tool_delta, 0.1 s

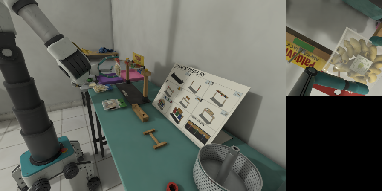R -164 266 958, 91 1 42, -42 -1 91, 130, tips 0 53 155, 70 39 199, -70 39 199. Base. Camera 441, 2 45 89, 100 -4 0

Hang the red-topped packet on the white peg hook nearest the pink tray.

R501500507500500500485t500500500i484498502m516497502 B500500500
